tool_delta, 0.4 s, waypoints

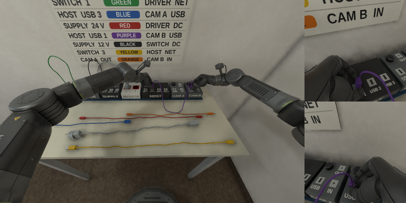R 258 391 531, -67 74 3, 3 -2 100, 3, tips 16 35 124, 15 60 126, 7 45 62, -10 43 56, -22 42 51. L -1 386 529, 55 84 0, 0 0 -100, 14, tips 17 -27 124, 15 -68 126, 7 -45 65, -10 -41 58, -22 -41 53. Base. Head 0 35. Camera 465, 0 70 71, 100 0 0

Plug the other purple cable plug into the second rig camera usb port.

R498499503500500500497t501525490i505476490m500500500r500500500l500500500 L505499497500489500502t499502500i500499500m500501506r500501506l500501505 B500500500
